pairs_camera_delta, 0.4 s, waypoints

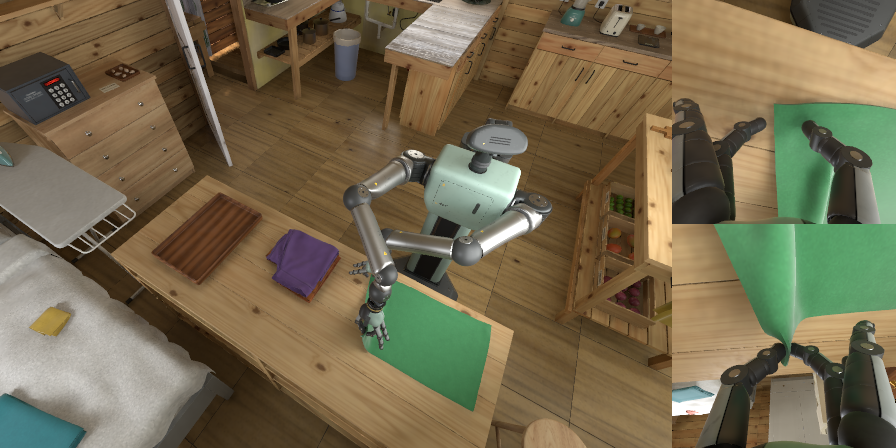R 112 410 1196, -16 79 59, 86 40 -31, 0, tips 0 -6 145, 23 85 143, 0 11 146, -23 78 145. L 171 243 1433, -5 58 81, 94 30 -16, 41, tips 0 30 145, 23 -97 134, 0 -28 147, -23 -102 129. Base. Camera 1312, 2 -60 -80

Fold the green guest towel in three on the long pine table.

R: position x=+0 y=+0 z=+1 thumb thumb_x=+0 thumb_y=+22 thumb_z=-12 index index_x=+0 index_y=+4 index_z=-3 middle middle_x=+0 middle_y=-32 middle_z=-18 ring ring_x=+0 ring_y=+0 ring_z=+0 | L: position x=-1 y=+4 z=+7 rotation rx=+0.0 ry=-0.2 rz=+0.2 grip=+1 thumb thumb_x=+0 thumb_y=+0 thumb_z=+0 index index_x=+0 index_y=-5 index_z=-4 middle middle_x=+0 middle_y=+0 middle_z=+0 ring ring_x=+0 ring_y=+0 ring_z=+0 | base forward=+0 left=+0 turn_left=+0.0
